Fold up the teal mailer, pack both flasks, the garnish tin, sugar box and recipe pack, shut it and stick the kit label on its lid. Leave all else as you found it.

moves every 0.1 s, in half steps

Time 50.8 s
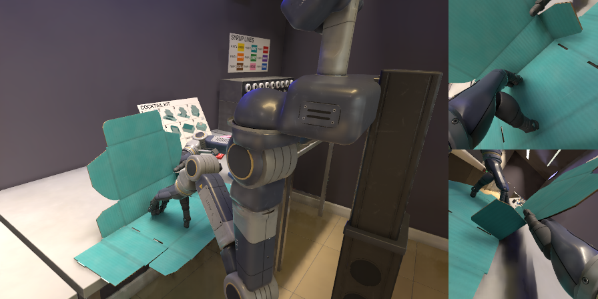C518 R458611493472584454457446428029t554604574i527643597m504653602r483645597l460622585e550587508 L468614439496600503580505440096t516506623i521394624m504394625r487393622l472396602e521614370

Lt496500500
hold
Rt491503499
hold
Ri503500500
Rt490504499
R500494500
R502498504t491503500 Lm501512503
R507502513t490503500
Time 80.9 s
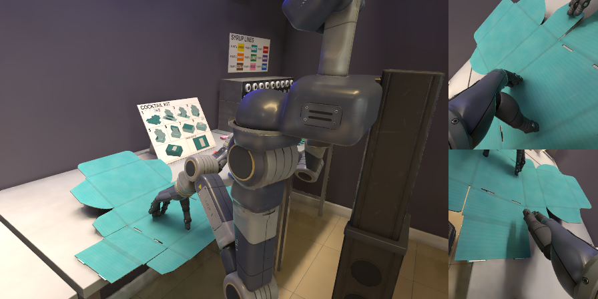C518 R501616508500600501412500452030t555604574i527643597m504653602r483645597l460622585e590596507 L469615438498600501579502439096t515509623i521394624m504394626r487393622l472396602e521615371

hold
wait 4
Lm500503502
hold
hold
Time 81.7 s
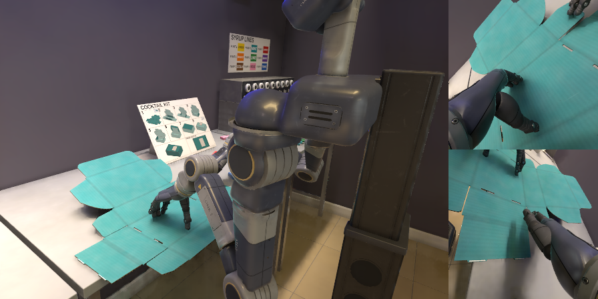C518 R501616508500600501412500452030t555604574i527643597m504653602r483645597l460622585e590596507 L469615438498600501579502439096t515509623i521394624m504394625r487393622l472396602e521615371

R500500500 L505520494t503495501i500503501m500507501r500503500l500503501
R501494508500498500500 L504504496l500502501
R504486519498496502500 L504486500502500502500t501490503i500503501m500506501r500504500l500502501
R507482529495492506500 L505480507511500511500t499493501i500506500m500513500r500505500l500506503
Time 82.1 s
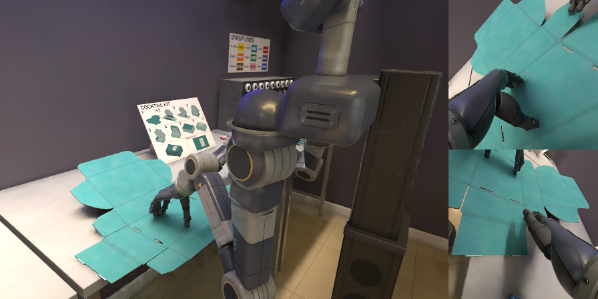C518 R501614511499600499413499450030t555604574i527643597m504654602r483645597l460622585e590595508 L469613439497600502579504439089t517502625i521398625m504399626r488397622l472398604e520615372

R506482537495488510500 L509480511516502520500t498492500i500509500m500507499r500509500
R498492538493488509500 L510484515520504524500t498491500i500511500m500511500r500512500
R488506535493488509500 L508488517520504524500t499490500i500511500m500512500r500512500l501507503
R482514534493488511500 L504492517520504522500t499489500i500512500m500512500r500512500l501514503
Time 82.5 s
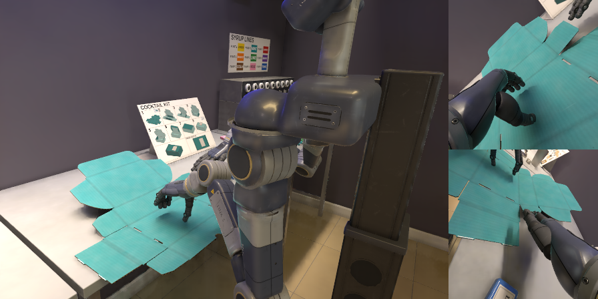C518 R499613519492599493419489443030t555604574i527643597m504654602r483645597l460622585e588592511 L470610443480597516575525439063t515491625i521413626m504414625r488412622l472407608e526614363

R482514534491490511500 L504496515520504522500t500491500i500511500m500512500r500512500l500516502
R482514534491490511500 L505504513522504522500t500491500i500511500m500512500r500512500l500514501
R480514532493490511500 L507510511522506522500t500492500i500512500m500512500r500512500l500512500
R480512532493490511500 L507512511522506522500t500491500i500513500m500512500r500512500l500512500
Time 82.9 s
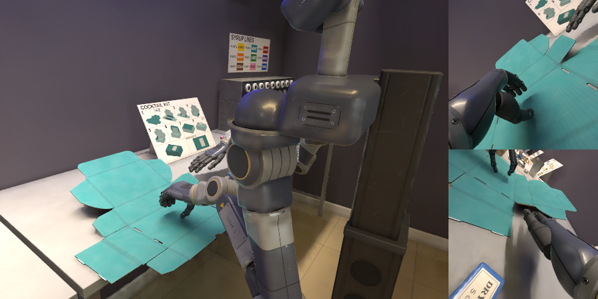C518 R495616527484598485425479438030t555604574i527643597m504654602r483645597l460622585e583590514 L471611447465589531566546441037t515480625i521428626m504429625r488427622l473427609e533611351

R480512532493490511500e472478519 L505514511522506522500t500490500i500513500m500512500r500512500l500511500
R480514534493490511500 L505514511522506522500t500489500i500513500m500511500r500512500l500511500
R482514532493490511500 L505514511520506522500t500496500i500506500m500506500r500505500l500505500
R485510525493492509500 L503512510516504518500t500496500i500507500m500506500r500506500l500506500
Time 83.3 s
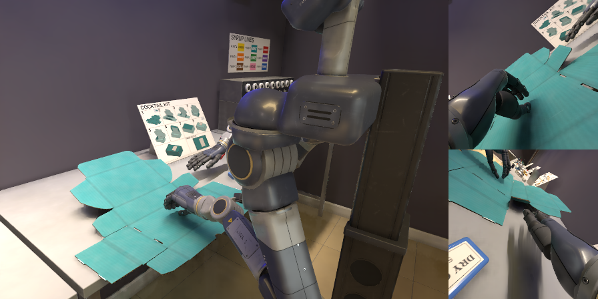C518 R490619534478595478432468434030t555604574i527643597m504654602r483645597l460622585e576586517 L471613450453576545555565447011t514467624i521441626m504441626r488439622l472438609e541606344

R488506517495494506500 L503512508511502513500t500497500i500507500m500506500r500505500l500506500
L502508504505502507500t501498501m500506500r500506500
Lt501498500i500506499m500506499r500506500l501506500
R500500498 L498502498t501498501r500505500
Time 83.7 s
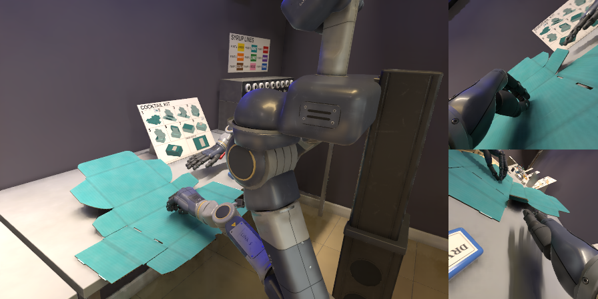C518 R489620535477594476434466433030t555604574i527643597m504654602r483645597l460622585e573584519 L472614451451572548551569448000t515461624i521448626m504449625r487446622l472446610e544605344

Lt501498501m500502500
Lt500497501
R502498498 Lt501496499i500504499m500501500
R506498501 L500500500t502484493i499511496m500505497 B500500502
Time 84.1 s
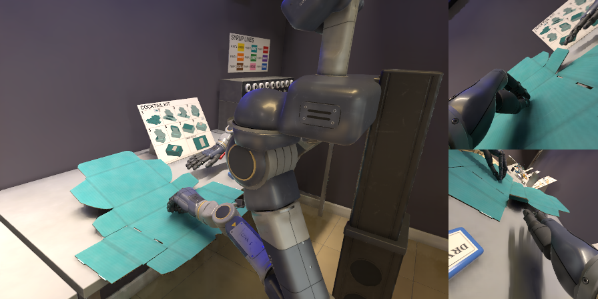C518 R489620536477594476434466433030t555604574i527643597m504654602r483645597l460622585e573584519 L472614451451573548551569449000t515458624i521448626m504449626r488449622l473447610e544605344

R512500501500502500500 L504500502502502500500t503475488i498516493m500508496 B501500504
R518500504 L507498507502504500500t505468482i498520490m501509495 B501500507
R523498507500504500500 L509500509500504500500t506469482 B502500510
R527498509500506500500 L513500511500504500500i501521490 B502500514
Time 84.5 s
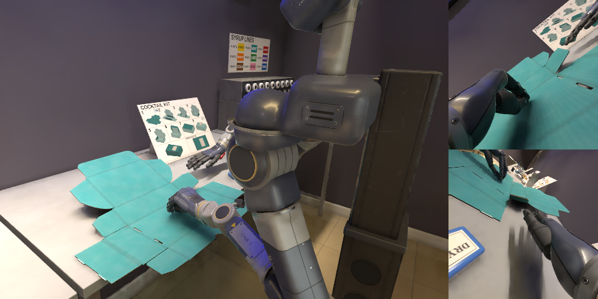C518 R489620536476594476434466433030t555604574i527643597m504654602r483645597l460622585e573585519 L472614451451572548551569449000t514454622i520448626m506451625r488449622l473447610e544605344

R533498510500506500500 L517500514500506500500 B502500516
R539498512500506500500 L518498518500508500500t505471483 B503500518
R543498515500508500500 L520498520500508500500m499509495 B503500519
R545500515500508500500 L520500522500508500500 B503500521
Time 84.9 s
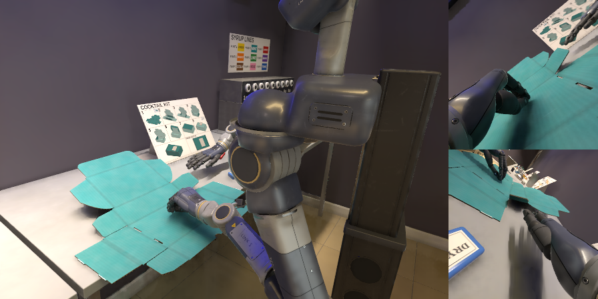C518 R489620536476594476434466433030t555604574i527643597m504654602r483645597l460622585e572587518 L472614451451573548551569449000t514453622i521448626m504451625r488449622l473447610e544606344

R547500515500508500500e539508494 L520500522500510500500 B503500522
R549498515500510500500 L522498520502510500500t506472484 B504500522
R548498517500510500500 L522498522502508500500 B504500522
R546498517500508500500 L522500522500508500500 B504500522
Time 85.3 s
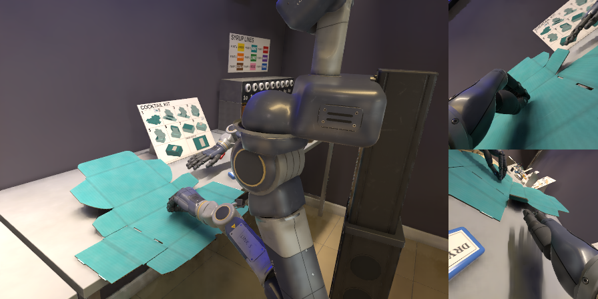C518 R489620536476594476434466433030t555604574i527643597m504654602r483645597l460622585e572589518 L472614451451572548551569449000t514453622i521449626m503451624r488449622l473447610e544608345

R545498515500508500500 L520500520500510500500 B503500522
R543498515500508500500 L520498518500508500500 B503500520
R541498512500506498500 L518498516500508500500 B503500518
R535498512502506498500 L516500516500506500500 B503500516
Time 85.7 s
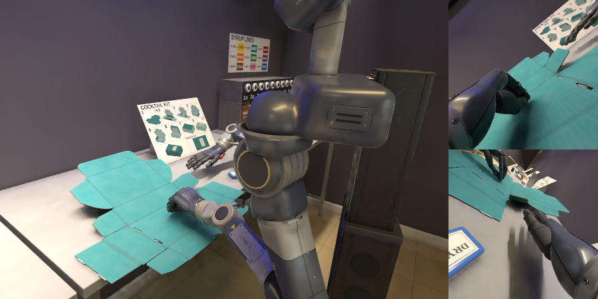C518 R489620536477594476434466433030t555604574i527643597m504654602r483645597l460622585e570591516 L472614451451572548551569449000t514453622i521448626m503451624r488449622l473447610e544609345

R529500509500506500500 L513500513500506500500 B502500514
R525500507500504500500 L511500509 B502500512
R520498504500502500500 L509500507500504500500 B501500509
R512498503500502500500 L506500503 B501500506
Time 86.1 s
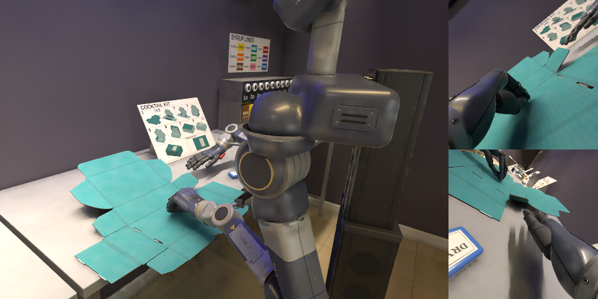C518 R489620536476594476434466433030t555604574i527643597m504654602r483645597l460622585e568592516 L472614451451573548551569449000t514453622i521448626m503451624r488449622l473447610e545609345

R506498501 L504498500
hold
hold
hold
L500502498
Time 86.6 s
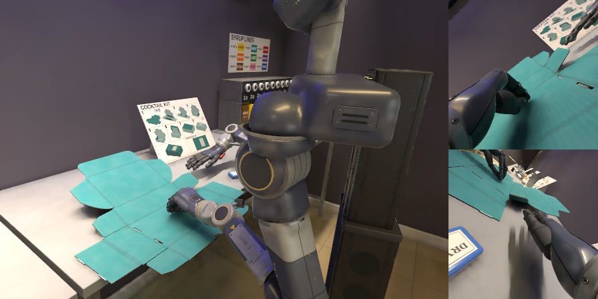C518 R489620536476594476434466433030t555604574i527643597m504654602r483645597l460622585e568593515 L472614451451573548551569449000t514453622i521448626m503451624r488449622l473447610e544609345

L500510498
L502518498
L502520496
L502522496t506475486r500504500l500503500
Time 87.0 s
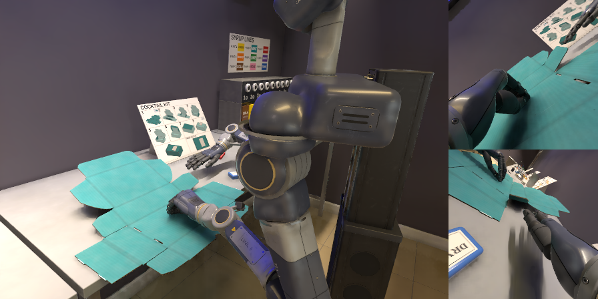C518 R489620536476594476434466433030t555604574i527643597m504654602r483645597l460622585e568592515 L472616451450572549550570449000t513451621i521448626m503450625r488449622l473448610e546609345

L500524498t505480490i498518492m502508497l500504500
Lt504486493i499516493m502507497
L500520500t503491496i498513495m501506498
Lt502497499i496507497m500505499
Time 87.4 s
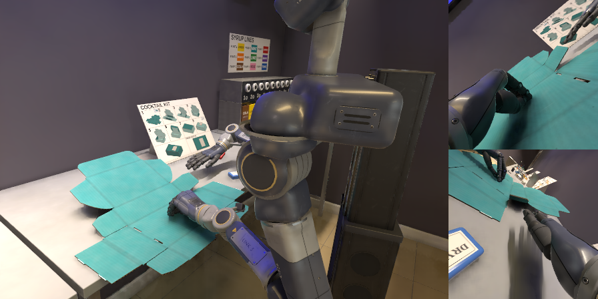C518 R489620535476594476434466433030t555604574i527643597m504654602r483645597l460622585e568592516 L472616451450571549550570450000t514450621i524451625m504449625r488453622l473451610e546609345

Lt501502501i495503499m500504500
Lt502502501
hold
hold
R484506500498496502500
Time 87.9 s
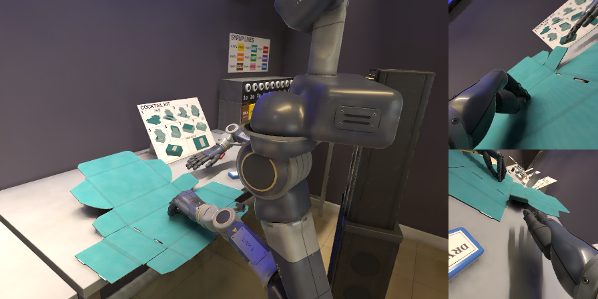C518 R489620535476594476434466433030t555604574i527643597m504654602r483645597l460622585e568592516 L472616451449571549550570449000t513451621i522449626m504449625r488453622l473451610e546609345

R468514501498494504500 L498518500
R450522499496490504500
R436528499493486505500
R428530498493486505500
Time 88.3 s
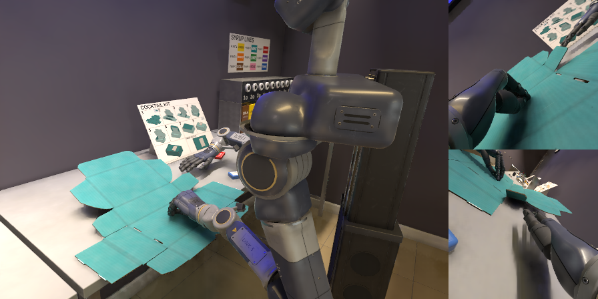C518 R479624535475592470441461429030t555604574i527643597m504654602r483645597l460622585e557589519 L472616451449571549550570449000t513451621i522449626m504449626r488453622l473451610e546609345

R430528496493486505500
R433522485495488506500
R439516469498492504500
R447510452
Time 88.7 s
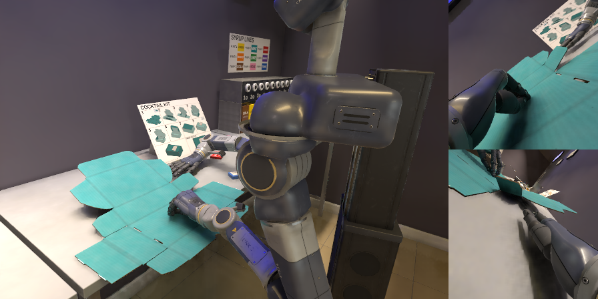C518 R464629532475590464449456426030t555604574i527643597m504654602r483645597l460622585e540582521 L472616451450571549550570449000t513451621i522449626m504449626r488453622l473451610e546609345

R454504441500500502500
R456502437e500522482
R456502439498500502500
R456502437
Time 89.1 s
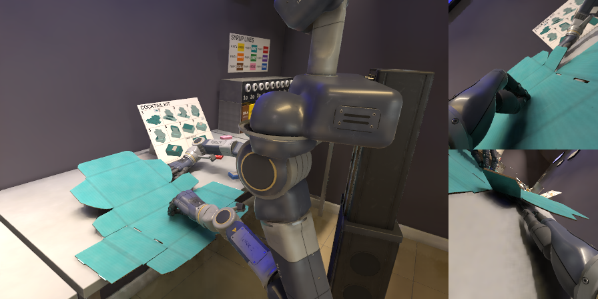C518 R454630519475590463449455426030t555604574i527643597m504654602r483645597l460622585e538586516 L472616451450571549550570449000t513451621i522449626m504449626r488453622l473451610e546609345

R458502437498500502500
R465500450498502504500
R476498465
R486494478498500502500
